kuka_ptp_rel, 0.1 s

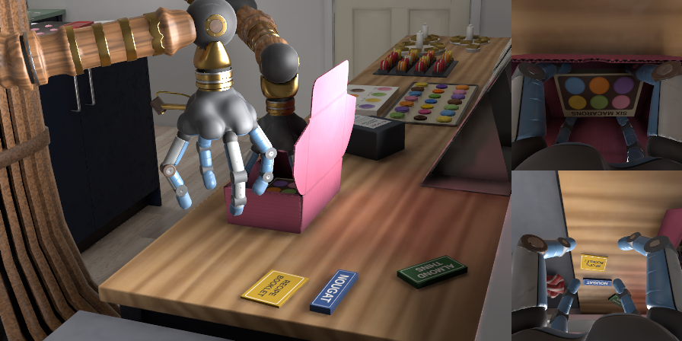R joints 52 66 -84 93 66 -96 -6, 719 -315 962, 0 0 -100, 71 71 0, 109, tips 0 -64 179, 65 0 179, 0 64 179, -65 0 179. L joints 23 59 -89 81 59 -86 13, 697 19 829, 0 0 -100, -69 72 0, 139, tips 0 80 179, 77 2 179, -2 -78 179, -78 -1 179. Torso joints 418. Base. Camera 1238 -1339 1411, -38 86 -34, 92 39 -5

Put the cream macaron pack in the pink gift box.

R: GRIP(109.7)
L: GRIP(144.4)
L: SET_thumb({thumb_x 0.0, thumb_y 2.9, thumb_z 0.0})
L: SET_index({index_x 2.7, index_y 0.3, index_z 0.0})
L: SET_middle({middle_x -0.4, middle_y -3.2, middle_z -0.1})
L: SET_ring({ring_x -3.2, ring_y -0.7, ring_z 0.0})
